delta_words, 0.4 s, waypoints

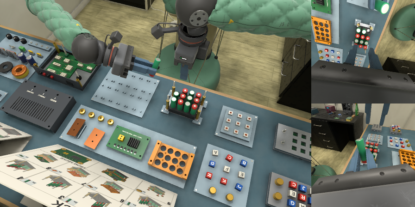R -17 550 460, 94 32 -12, -4 -24 -97, 17. L 81 502 413, 0 100 -1, 37 1 93, 32. Base. Camera 698, -1 86 52, 100 1 0

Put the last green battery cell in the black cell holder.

R right 42 up 4 near 21 tipaway 5 cw 9 tipright 11 close 17 L left 5 up 1 away 2 tipaway 0 B500500500
